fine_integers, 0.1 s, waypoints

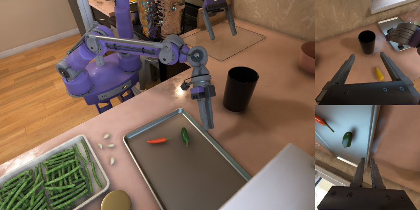R 698 82 42, 62 -32 -72, 8 94 -34, 16. L 513 325 229, 72 -26 -64, -33 -94 0, 80. Camera 959 -268 570, -61 36 -70, 58 81 -8
69759,8187,4209,-500,24228,-4680,1640,51283,32494,22940,26823,-4570,12522,7980

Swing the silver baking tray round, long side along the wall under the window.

69753,8078,3955,-458,24221,-4685,1640,51297,32505,22913,26793,-4679,12510,7980
